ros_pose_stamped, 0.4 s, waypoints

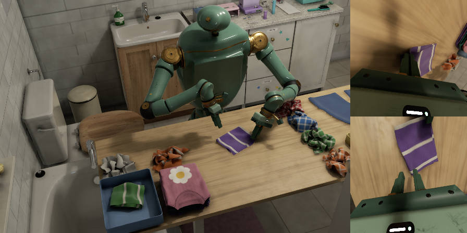R 419 -97 83, 26 24 -93, 93 18 31, 23. L 502 61 23, 21 -55 -81, 12 -81 58, 3. Base. Camera 1736 -583 1243, -77 16 -62, 26 96 -7
right_pose: {position: {x: 0.4187, y: -0.0968, z: 0.0827}, orientation: {x: 0.614, y: 0.768, z: 0.178, w: 0.027}}
right_gripper: {position: 0.0235}
left_pose: {position: {x: 0.5024, y: 0.0612, z: 0.0233}, orientation: {x: 0.947, y: 0.091, z: 0.083, w: 0.298}}
left_gripper: {position: 0.0028}
base: {forward: 0.0000, left: 0.0000, turn_left: 0.000}

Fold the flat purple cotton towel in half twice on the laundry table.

right_pose: {position: {x: 0.4186, y: -0.0967, z: 0.0826}, orientation: {x: 0.614, y: 0.768, z: 0.178, w: 0.027}}
left_pose: {position: {x: 0.5005, y: 0.0623, z: 0.0239}, orientation: {x: 0.946, y: 0.090, z: 0.085, w: 0.301}}
left_gripper: {position: 0.0158}
base: {forward: 0.0001, left: 0.0000, turn_left: 0.000}
